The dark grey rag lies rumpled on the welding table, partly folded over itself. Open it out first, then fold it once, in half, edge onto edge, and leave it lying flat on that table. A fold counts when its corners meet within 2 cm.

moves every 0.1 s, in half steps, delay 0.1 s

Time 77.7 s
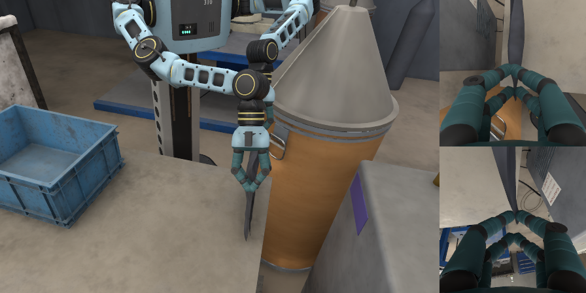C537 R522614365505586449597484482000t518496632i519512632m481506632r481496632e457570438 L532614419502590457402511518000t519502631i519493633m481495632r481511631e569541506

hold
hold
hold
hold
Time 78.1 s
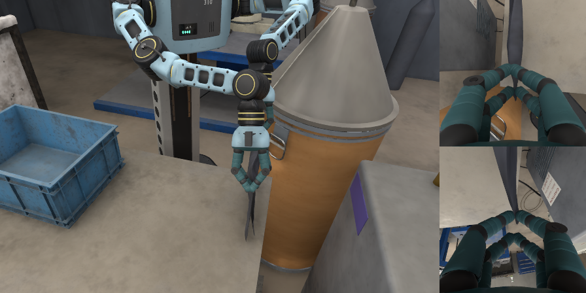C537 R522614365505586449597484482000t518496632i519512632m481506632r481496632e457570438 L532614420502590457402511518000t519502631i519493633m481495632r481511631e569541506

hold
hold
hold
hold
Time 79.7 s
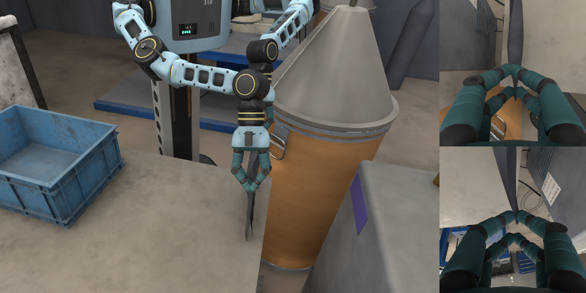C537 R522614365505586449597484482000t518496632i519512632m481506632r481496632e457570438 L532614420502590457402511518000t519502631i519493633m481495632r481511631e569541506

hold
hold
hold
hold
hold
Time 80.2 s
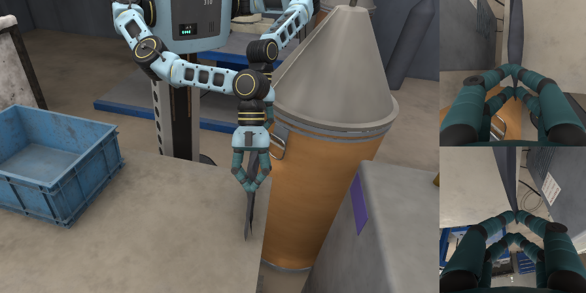C537 R522614365505586449597484482000t518496632i519512632m481506632r481496632e457570438 L532614420502590457402511518000t519502631i519493633m481495632r481511631e569541506

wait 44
R485510505 L487512506
R472524509 L473524507
R460528509 L462528510
R455524511 L457522510
R455516511 L457516510
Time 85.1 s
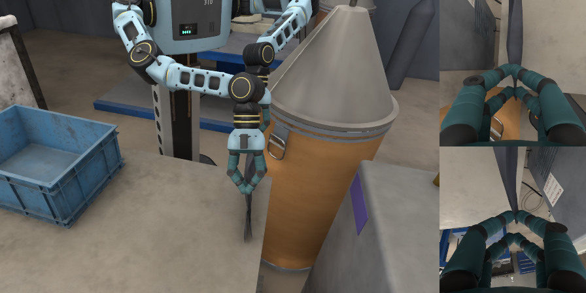C537 R519617366505586449597484482000t518496632i519512632m481506632r481496632e452574437 L530617420502590457402511518000t519502631i519493633m481495632r481511631e568542504

R456512512 L459514511
R456510512 L459512511
R457510510 L459510511
R456510509 L457510510
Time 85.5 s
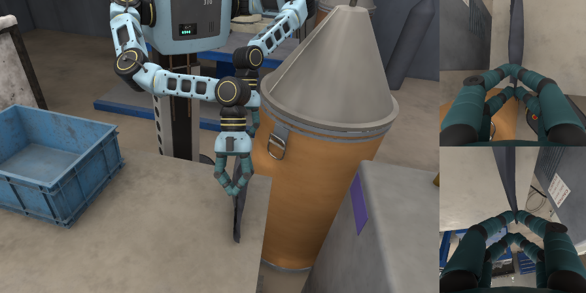C537 R511620367505586449597484482000t518496632i519512632m481506632r481496632e443579436 L522620421502590457402511518000t519502631i519493633m481495632r481511631e565543502

R455512511 L456510512
R452512511500500496500 L454512512501500503500
R447514516500500493500 L450514515500500507500
R442518517498500487500 L443518518499500513500
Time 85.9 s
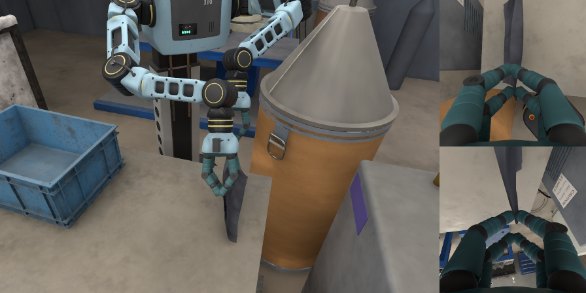C537 R504622368505586449597483482000t518496632i519512632m481506632r481496632e435582435 L515622423502590457402511518000t519502631i519493633m481495632r481511631e561543499

R433522519497500482500 L437524521499500518500
R427532522497500477500t500520488i500470483m500473483r500527482 L430532524500500521500
R419542527496500475500t500519489i500472484m500475485r500525484e388538537 L428542525500500521500
R415552531496500475500t500522487i500468481m500471481r500529480e388544553 L423552529500500523500
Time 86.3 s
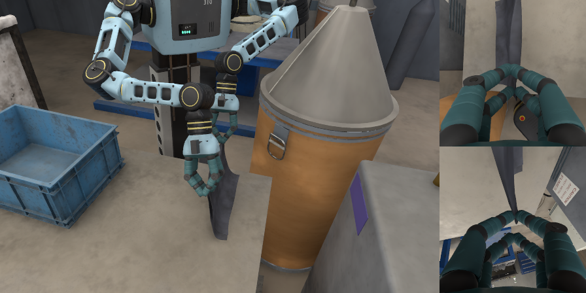C537 R494626371513584448595474482000t518496632i519512632m481506632r481496632e420587437 L505626425495590457402503518000t519502631i519493633m481495632r481511631e559547498

R412558532496500475500t501524485i500464477m500468477r500533476e393546565 L423562529500500523500
R416562530495500476500t501527482i500460473m500464473r500536472e404538569 L425572530500500523500
R424566528494500478500t501524485i500464477m500468477r500532476e416530569 L428582528499500522500
R430570524496500479500t500519489i500471484m500475485r500526484e430522566 L434588526500500521500
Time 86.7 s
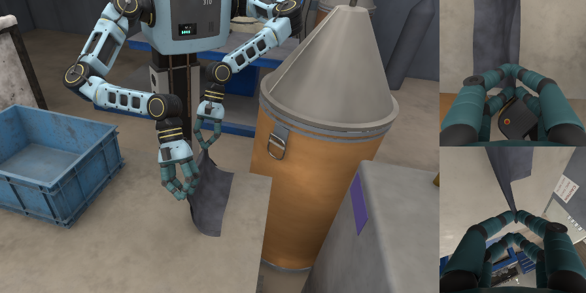C537 R480635376525580446590460483000t518496632i519512632m481506631r481497632e401594446 L491636429484589457402490518000t519502631i519493633m481495631r481511631e556555496

R436572523495500481500t500517490i500474486m500478487r500523486e441522565 L438592527500500521500
R440566520497500482500e452522562 L442584524499500518500
R442556520496500484500t501517491m500477487e460522560 L447576520500500516500
R446544517497500485500e468520555 L451562518498500515500
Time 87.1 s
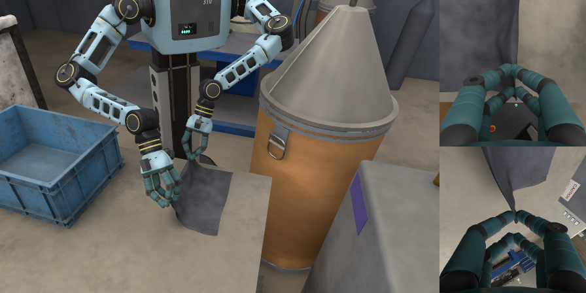C537 R469647379535576444585449484000t518496632i519512632m481506631r481496632e390597457 L480650433474586457404479518000t519502631i519493633m481495631r481511631e551567495

R453534514496500486500e476516549 L456548516499500513500
R467522509e485512533 L470530512
R483510506e494506518
L496504502499500502500
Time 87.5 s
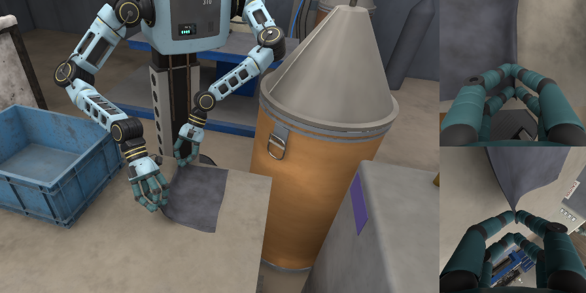C537 R461653381541572444580442485000t518496632i519512632m481506631r481496632e385600465 L472659435467584457406472518000t519502631i519493633m481495631r481511631e546575496

L501500503
hold
hold
hold
hold
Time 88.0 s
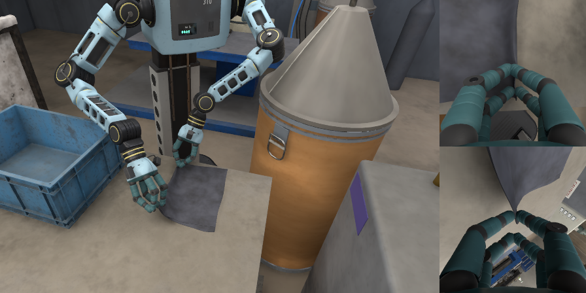C537 R460654381541571443580442485000t518496632i519512632m481506631r481496632e385600466 L472660436467584457406472518000t519502631i519493633m481495631r481511631e546576496

R504498500
hold
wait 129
R500508504501500505500
R498518503504500514500e519516499
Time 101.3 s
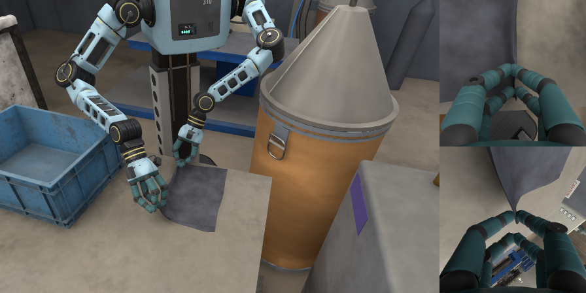C537 R461654381541571443580442485000t518496632i519512632m481506631r481496632e385600466 L472660436467584457406472518000t519502631i519493633m481495631r481511631e546576496

R498526503503500518500e528522500
R498526503503500518500i500474487m500478487r500523486e530522501
R498518503501500514500t500509494i500482491m500486492r500513491e522514501
Rt500493498i500499497m500503498r500495498e513508501
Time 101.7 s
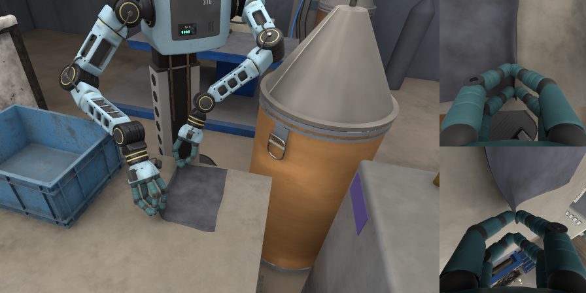C537 R460657381535575445585449484000t518496632i519512632m481506631r481496632e388603466 L472660436467584457406472518000t519502631i519493633m481495631r481511631e546576496

Rt500483499i500510499m500515499r500482499
Rt500482500i500514500m500516500r500482500
Ri500513501
Rt500495500i500506500
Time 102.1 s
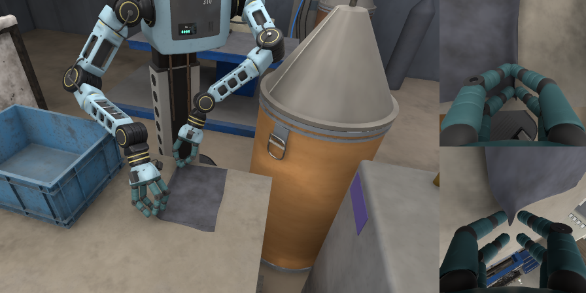C537 R460659381532577445586452484019t518482631i519517631m481516631r481484631e390604467 L472660436467584457406472518000t519502631i519493633m481495631r481511631e546576496

hold
R501494503502500501500t500495500i500506500m500507500r500493500
R502482501503502506500t500483500i500517500m500518500r500482500e513508498
R504466500504504514500t500472500i500528500m500529500r500471500e524514495
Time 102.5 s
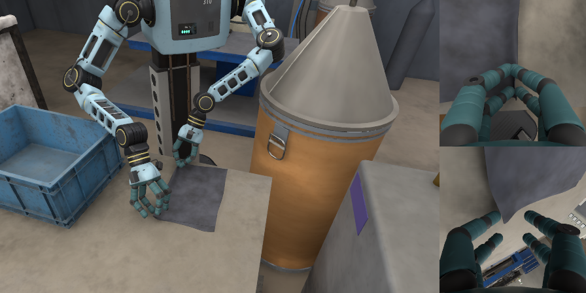C537 R460659381532577445586452484031t518476631i519524631m481523631r481476631e390604466 L472660436467584457406472518000t519502631i519493633m481495631r481511631e546576496

R510452499508508523500e537514484
R517444498508510530500
R533458491510512534500
R550478485509512536500i500503500e586500439
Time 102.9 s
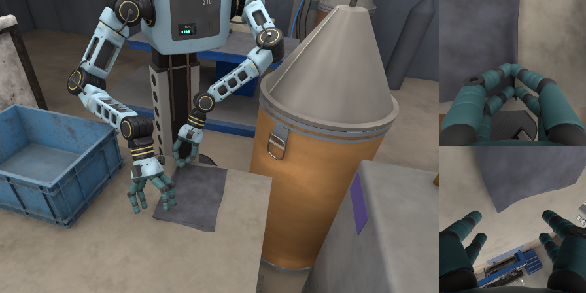C537 R461653381522582447590462480083t518449631i519549631m481550631r481450631e395606464 L472660436467584457406472518000t519502631i519493633m481495631r481511631e546576496

R565498480509510533500r500499500e593486427
R571510477507510532500e596470422
R570516476508510530500e600462426
R567516476508510530500e609460436
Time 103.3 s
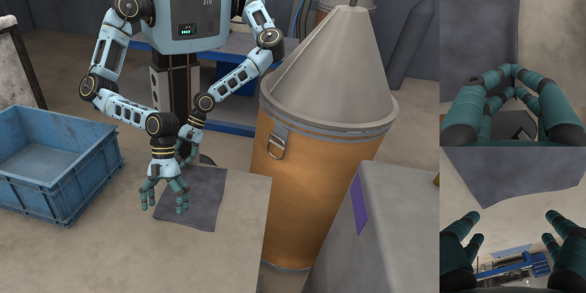C537 R470651378503587450594481472087t518448631i519552631m481552631r481448631e409604454 L472660436467584457406472518000t519502631i519493633m481495631r481511631e546576496

R558514480507508525500e603462451
R548508484504506521500e590464464
R530504492e559476479
R515500497
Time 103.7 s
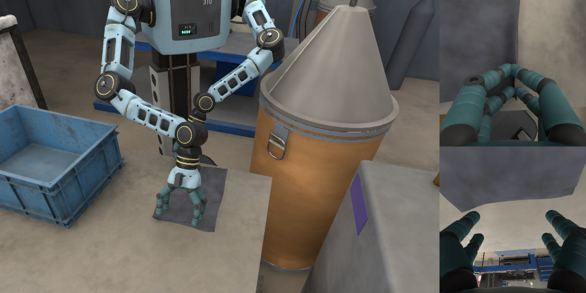C537 R479654374488588454594496467087t518448631i519552631m481552631r481448631e425598445 L472660436467584457406472518000t519502631i519493633m481495631r481511631e546576496

hold
R501498503500500500500
hold
hold
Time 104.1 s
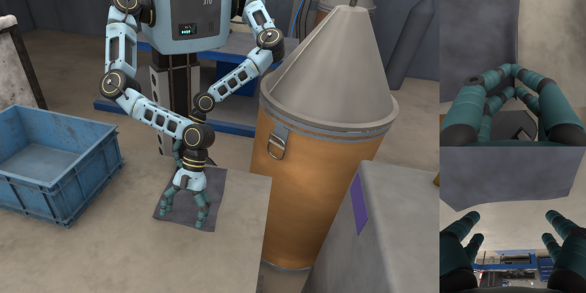C537 R481655373484588455594500466087t518448631i519552631m481552631r481448631e429597444 L472660436467584457406472518000t519502631i519493633m481495631r481511631e546576496

hold
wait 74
R501516503
R499534502
R499542502501500503500
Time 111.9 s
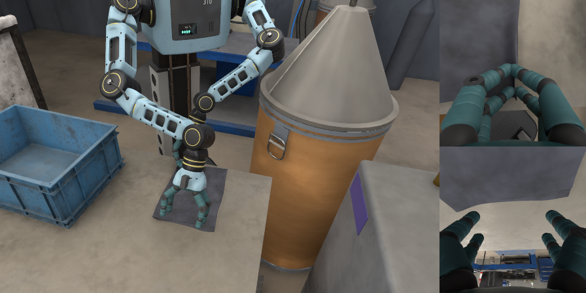C537 R481655373484588455594500466087t518448631i519552631m481552631r481448631e429597444 L472660436467584457406472518000t519502631i519493633m481495631r481511631e546576496

R501536503
R501520503
R501510503t500497500i500502500m500502500r500498500
R499502502
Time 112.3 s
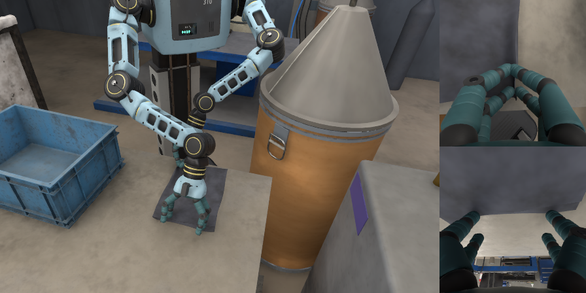C537 R481662373483588455594501466088t518448631i519552631m481552631r481448631e432598445 L472660436467584457406472518000t519502631i519493633m481495631r481511631e546576496

R496500502500498500500t500495500i500505500m500504500r500496500
R496500502500496500500t501496500i500505500
R495500501500494500500t501494500i500507500m500505500r500496500
R494500503t501495500i500507499
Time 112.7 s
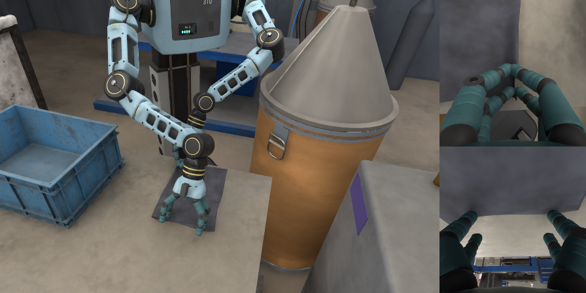C537 R481662373484588455594501467094t518444631i519555631m481555631r481444631e431598445 L472660436467584457406472518000t519502631i519493633m481495631r481511631e546576496

R494500503500496500500
Ri500505499
hold
Rt500502500i500495501m500495501r500505501
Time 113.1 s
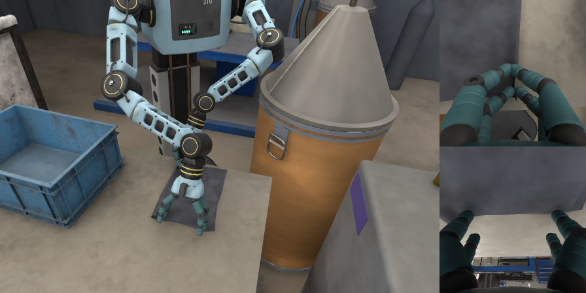C537 R480662373485588455595501469104t519440631i519560631m481559631r481442631e429598445 L472660436467584457406472518000t519502631i519493633m481495631r481511631e546576496

Rt500507502i500487503m500488502r500511502
Rt500512502i500479503m500481502r500518502
hold
Rt500506500i500490500m500493500r500507500
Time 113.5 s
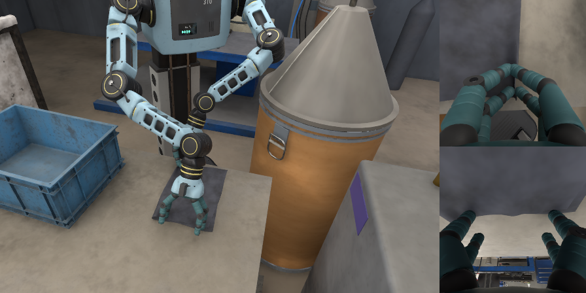C537 R480662373485588455595501469097t519442632i519556632m481553632r481448632e429598445 L472660436467584457406472518000t519502631i519493633m481495631r481511631e546576496

Rt500503499i500496499m500500499r500501499
R497504501i500499499r500498499
Rm500503499r500497499
Ri500499499r500498499
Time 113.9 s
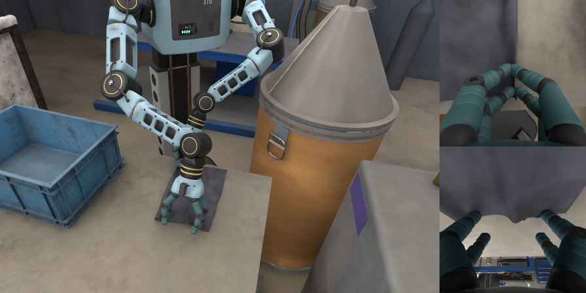C537 R480661373485588455595500469080t519450632i519546632m481543632r481457633e429598445 L472660436467584457406472518000t519502631i519493633m481495631r481511631e546576496

Ri500499499
Ri500500499r500499499
hold
Rm500501499
Rr500499500
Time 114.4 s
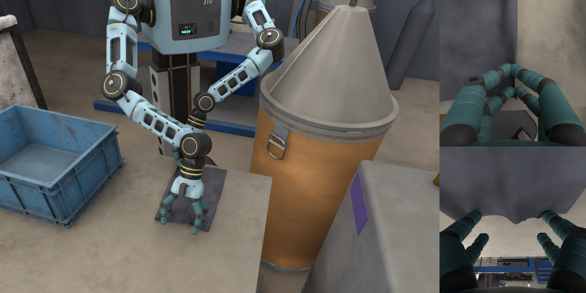C537 R480662373485588455595501469080t519451632i519547631m481545631r481455631e429598445 L472660436467584457406472518000t519502631i519493633m481495631r481511631e546576496

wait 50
R502502504498498499500
R505502503t500500499i500502501m500502501r500498500
R506502501498496499500t500492500i500510501m500511501r500489500
R508502502t500496500i500507500m500508500r500492500
R508502502500496500500t500485500i500518500m500517500r500483500
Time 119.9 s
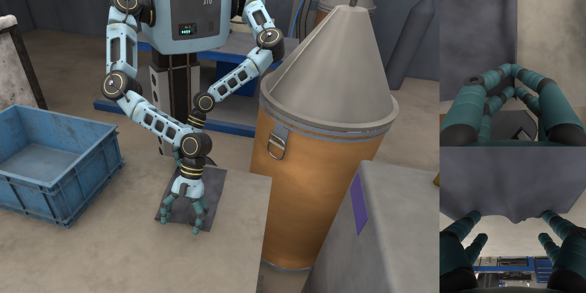C537 R480662373485588454595501470083t519449631i519549632m481549632r481452632e429598445 L472660436467584457406472518000t519502631i519493633m481495631r481511631e546576496

R508502502t500486499i500517498m500513499
Rt500487498i500516497r500490499
R503500502500498500500t500492498i500511497
Rt500496499
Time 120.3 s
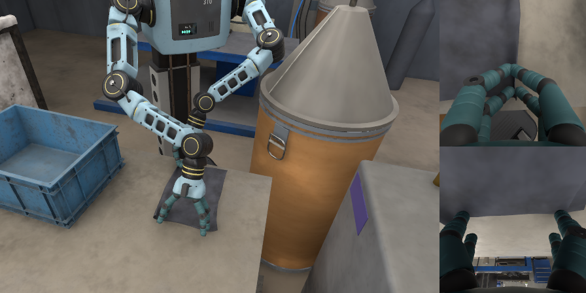C537 R481662373486588454596500472112t518433631i519566631m481564631r481436632e430598445 L472660436467584457406472518000t519502631i519493633m481495631r481511631e546576496

R501498503
Rt500501500i500499500
Rt500503501i500495502
Rt500504501i500494502
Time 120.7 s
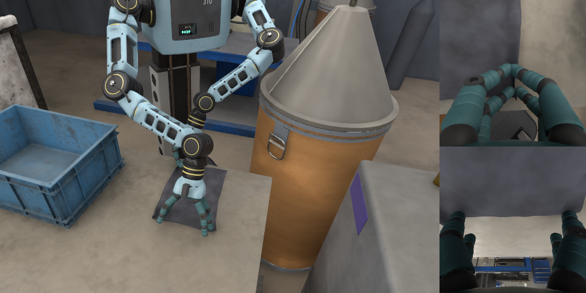C537 R482662373486588454596501472112t518429630i519572629m481565631r481435631e430598445 L472660436467584457406472518000t519502631i519493633m481495631r481511631e546576496

Ri500495502
Rt501504501i500495501
Ri500496501
Ri500496501
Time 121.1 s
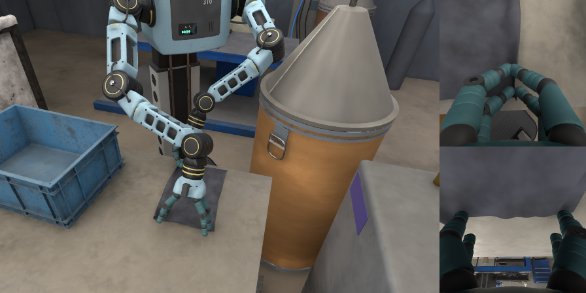C537 R482662373486588454596500472112t519433631i519567631m481565631r481435631e430598445 L472660436467584457406472518000t519502631i519493633m481495631r481511631e546576496

Rt500502501
Rt500502501
hold
Rt500502501
hold
hold
Rt500502500
hold
Rt500502500
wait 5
Ri500499501
Rt500500501
hold
hold
hold
